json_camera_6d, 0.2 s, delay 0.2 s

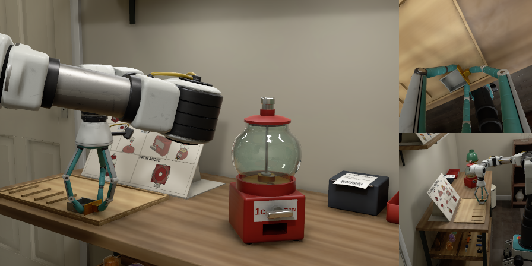R -245 171 1077, -3 98 17, -8 17 -98, 42, tips 0 -31 199, 16 9 197, -27 20 199. Base. Camera 359, 0 -99 -15
{"arm": {"position": [-0.245, 0.171, 1.077], "rotation": [0.997, 0.042, -0.070, -0.076, 0.169, -0.983], "gripper": 0.042, "thumb": [0.000, -0.031, 0.199], "index": [0.016, 0.009, 0.197], "middle": [-0.027, 0.020, 0.199]}, "base": [0.000, 0.000, 0.000]}

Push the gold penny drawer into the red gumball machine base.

{"arm": {"position": [-0.243, 0.149, 1.074], "rotation": [0.997, 0.042, -0.070, -0.076, 0.169, -0.983], "gripper": 0.028, "thumb": [0.000, -0.019, 0.197], "index": [0.012, 0.007, 0.196], "middle": [-0.015, 0.003, 0.195]}, "base": [0.000, 0.000, 0.000]}
